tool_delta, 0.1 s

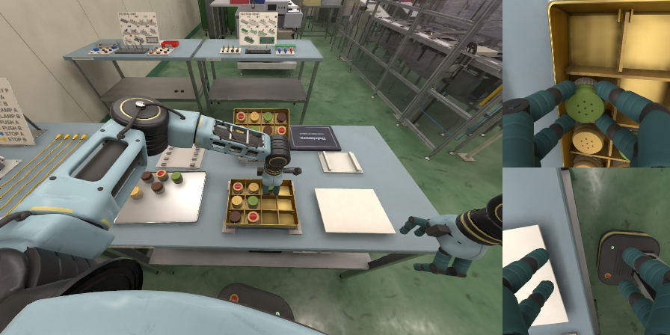R 424 455 114, 0 100 0, -17 0 -98, 70, tips 19 -43 131, 19 43 131, -19 43 131, -19 -43 131. L 68 529 354, 0 99 17, -2 17 -99, 17, tips 19 16 130, 19 -18 131, -19 -18 130, -19 17 130. Base. Head 15 50. Camera 1428, 0 77 64, 100 0 0

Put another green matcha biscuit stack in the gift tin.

R500500500500500500499t500500499i500500500m500500500r500500500 L499501506500500500485t500495498i501509497m501509497r501492497 B500500500
